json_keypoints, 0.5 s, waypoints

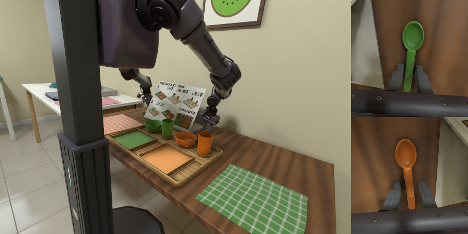R 568 -115 18, 14 18 -97, -1 98 18, 33. L 574 426 17, 13 -18 -97, 5 98 -18, 22. Base. Camera -315 -597 415, 73 61 -31, 66 -75 7
{"right": {"points": [552.1, -135.8, 134.6, 568.6, -140.5, 12.9, 568.0, -88.8, 22.2]}, "left": {"points": [558.4, 448.3, 134.1, 574.7, 446.8, 13.4, 572.7, 405.7, 20.8]}, "base": [0.0, 0.0, 0.000]}

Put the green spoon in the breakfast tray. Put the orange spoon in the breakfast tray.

{"right": {"points": [552.7, -136.3, 132.6, 569.1, -124.8, 13.8, 568.9, -105.1, 17.4]}, "left": {"points": [558.7, 448.1, 134.0, 574.6, 436.2, 15.2, 573.6, 416.5, 18.7]}, "base": [0.0, 0.1, 0.000]}
